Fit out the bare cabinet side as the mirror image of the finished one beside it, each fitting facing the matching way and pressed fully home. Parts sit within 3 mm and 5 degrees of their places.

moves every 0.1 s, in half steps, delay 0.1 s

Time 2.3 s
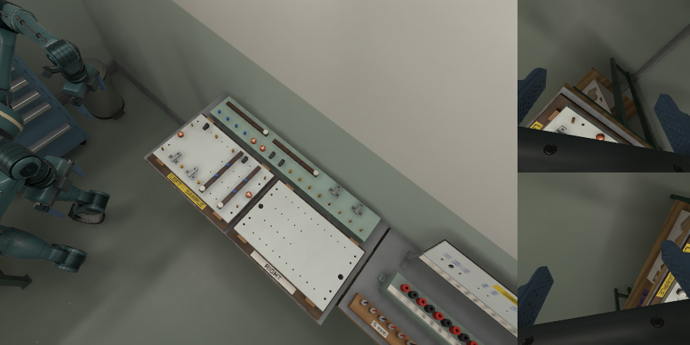C566 R387699316499600500521500598110e344676263 L376714405500600501520499598110e318670451

hold
B501499502
B503497506
B507494512
B510490519
B514487525
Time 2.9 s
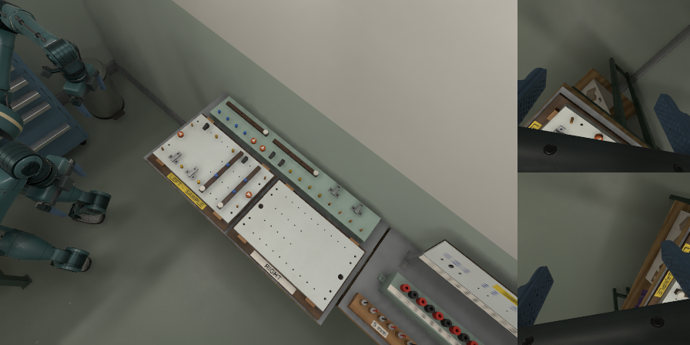C566 R388699316499600500519500598110e346676263 L376714405500600501518499598110e317670450

B517485531
B521482536
B524479542
B526477547
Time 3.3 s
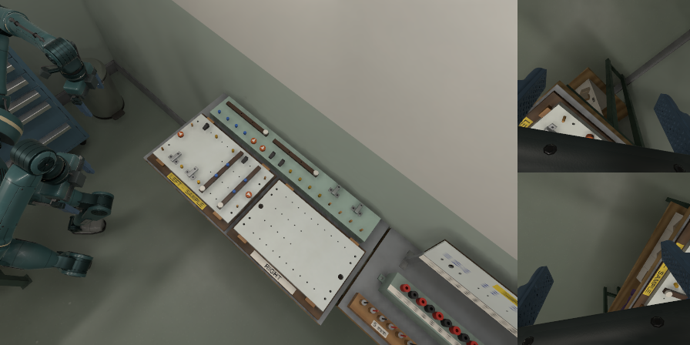C566 R395699319499600500510500600110e358676262 L375714407500600501509499600110e312670446

B529475552
B532473556
B534471560
B536469564
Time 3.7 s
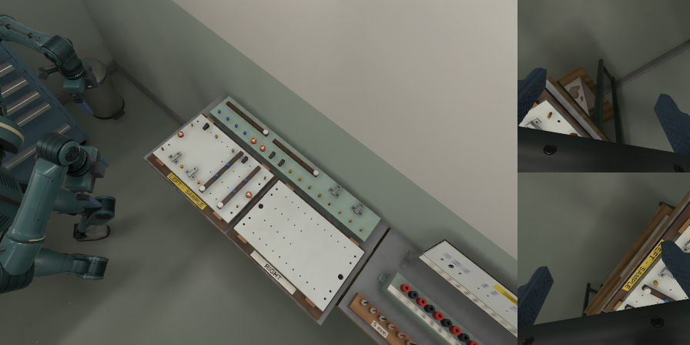C566 R406699325499600500494500600110e379676263 L373714408500600501494499600110e305670437

B538467567
B540466570
B542466573
B543465575
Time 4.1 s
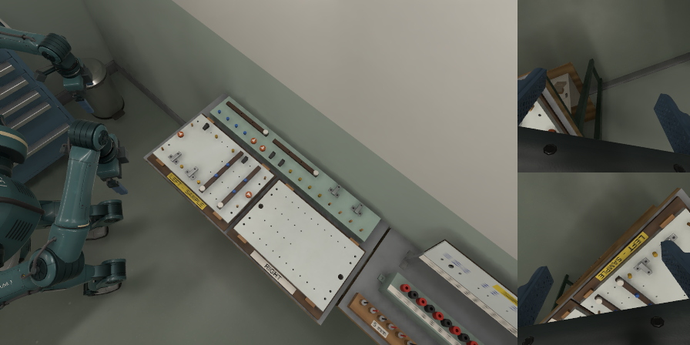C566 R420699334499600500474500597110e405676268 L370714409500600501474499597110e297670424

B544464576
B544464576
B544464576
B544464577
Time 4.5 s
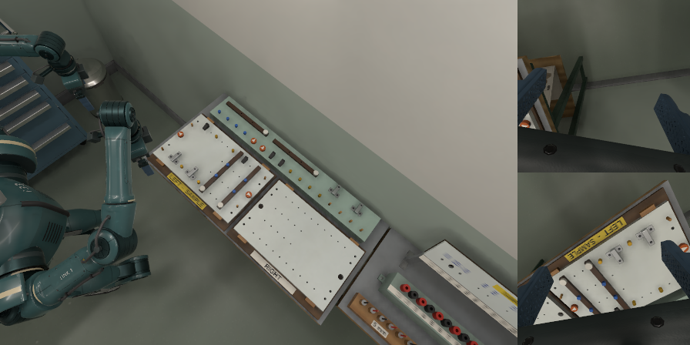C566 R433699351499600500451500587110e439676286 L366714411500600501450499587110e292670405

B543464576
B543464575
B542465573
B540466570
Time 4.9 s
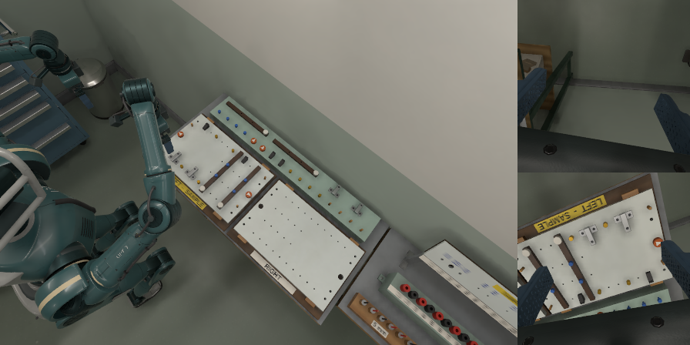C566 R441699366499600499434500575110e457676301 L363714411500600501434499575110e291670392

B538468568
B537469565
B535470561
B532472557
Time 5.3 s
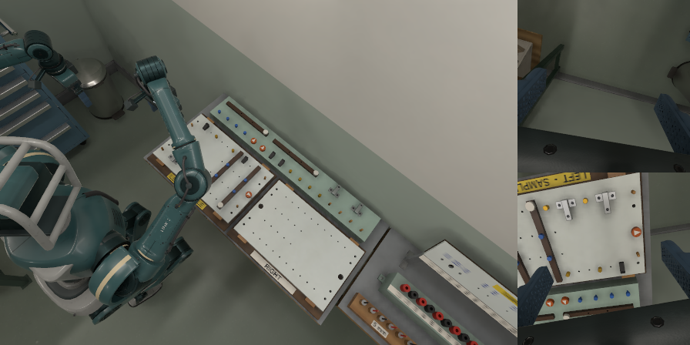C566 R445699383500600499420500560110e474676322 L359714411499600501420499560110e293670377

B530475553
B527477548
B524479543
B521481537
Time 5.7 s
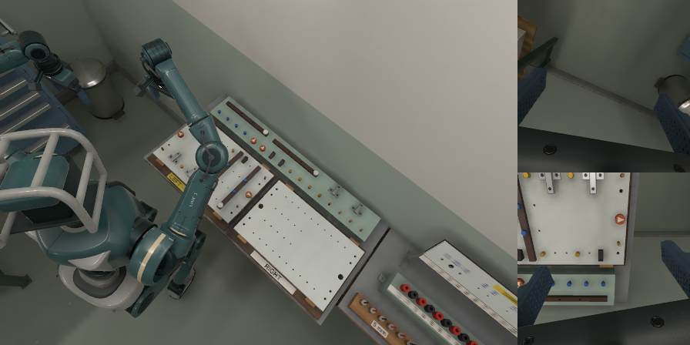C566 R446699396500600499411500546110e485676341 L357714410499600501411499546110e297670366

B518484532
B514487526
B511490520
B507493514
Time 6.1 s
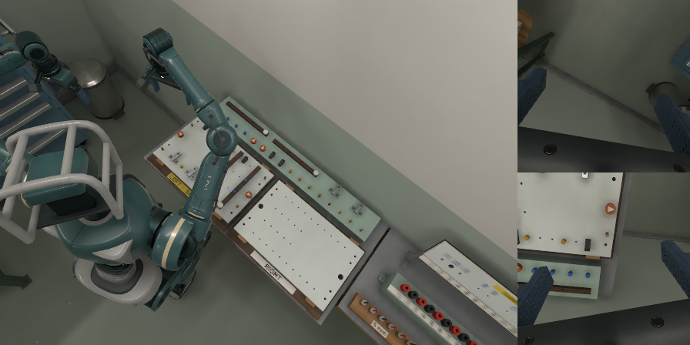C566 R445699405500600499407500537110e490676354 L356714409499600501407499537110e300670360

B504496508
hold
hold
hold
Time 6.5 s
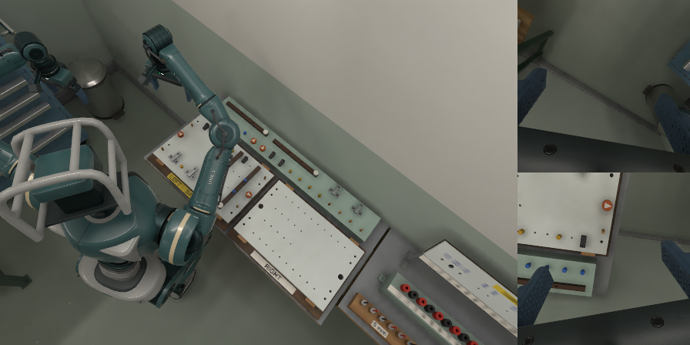C566 R445699407500600499406500535110e491676357 L355714409499600501406499534110e301670358

R517512496500500500460e522500493
R539524493500502500460e545498481
R563540489500506500460e565494468
R576550484500508500460e575488454
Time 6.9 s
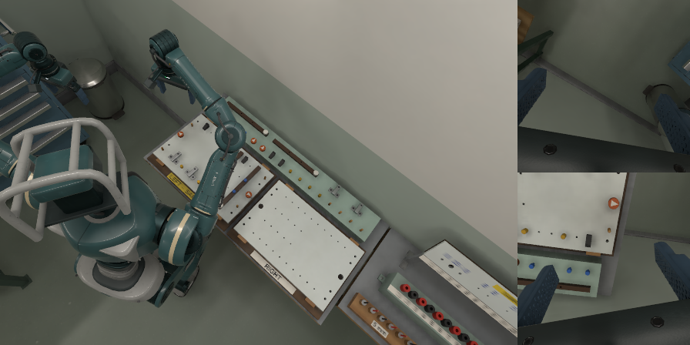C566 R450703406500600499407500536093e495676355 L355714409499600501406499534110e301670358

R585556483500510500460e578490447
R588558483500512500460e572506453
R587558482500514500466e570522457
R587558482500514500500e567532459
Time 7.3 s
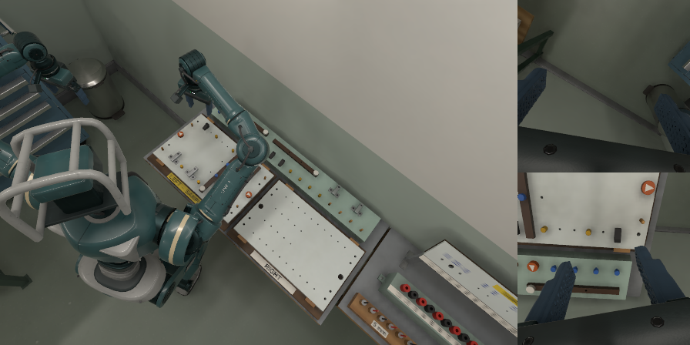C566 R469715402500600499410500543057e512675345 L355714409499600501406499534110e301670358

R587558482500514500500e561534458
R588558483500514500500e556534457
R588558483500514500500e551534458
R585558483500514500500e546534457
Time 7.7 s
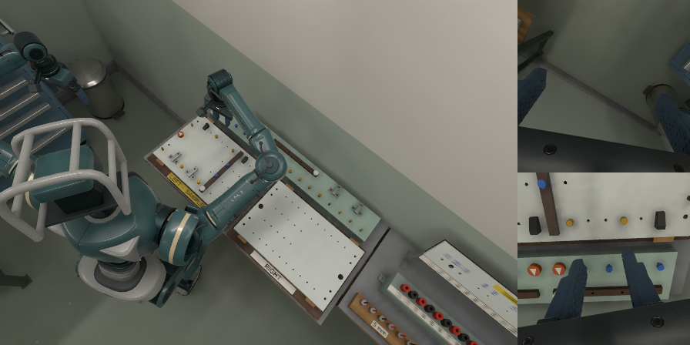C566 R490729398499600500416500554037e528684333 L355714409499600501406499534110e301670358

R587560482499514498500e541536457
R588558483500512500500e537534455
R588558483500512500500
R585556483502514499500
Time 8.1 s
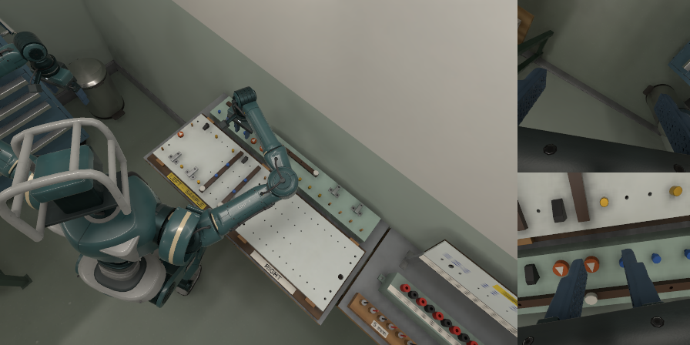C566 R507741394499600500421499561037e535690326 L355714409499600501406499534110e301670358

R580554482501512497500
R572548485
R554536490500504500500
R534522494
